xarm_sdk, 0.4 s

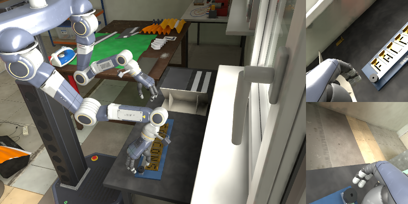R 476 -207 769, 1 1 -100, -70 -71 -1, 47, tips 15 16 124, 23 78 126, 6 78 125, -10 40 66, -21 38 59. L 386 172 853, 0 0 -100, -99 11 0, 43, tips 16 -17 125, 23 -76 125, 6 -76 126, -10 -40 66, -22 -39 59. Base. Camera 794 -834 1579, -29 77 -57, 95 30 -7
right.set_servo_cartesian([476.0, -206.5, 769.2, -179.4, -0.1, -44.8])
right.set_gripper_position(415)
right.move_thumb(15.3, 15.8, 124.3)
right.move_index(23.1, 77.7, 125.6)
right.move_middle(6.3, 77.7, 125.1)
right.move_ring(-9.6, 40.1, 65.8)
right.move_little(-21.0, 38.5, 59.0)
left.set_servo_cartesian([385.7, 171.5, 853.4, -179.7, 0.1, -96.5])
left.set_gripper_position(385)
left.move_thumb(15.5, -17.3, 124.7)
left.move_index(23.3, -75.8, 125.3)
left.move_middle(5.9, -75.7, 125.7)
left.move_ring(-10.0, -40.0, 66.1)
left.move_little(-21.7, -38.9, 59.5)
base.move(0.0, 0.0, 0.0)

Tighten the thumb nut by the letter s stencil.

right.set_servo_cartesian([423.6, -246.7, 804.8, -179.4, -0.2, -44.8])
right.set_gripper_position(417)
right.move_thumb(15.3, 15.5, 124.2)
right.move_index(23.2, 77.8, 125.6)
right.move_middle(6.3, 77.8, 125.1)
right.move_little(-20.8, 38.5, 59.3)
left.set_servo_cartesian([385.4, 172.0, 853.5, -179.7, 0.1, -96.5])
left.move_thumb(15.3, -16.9, 124.7)
left.move_index(23.3, -75.9, 125.2)
left.move_ring(-10.0, -40.0, 66.0)
left.move_little(-21.5, -38.9, 59.4)
base.move(0.1, 0.0, 0.0)
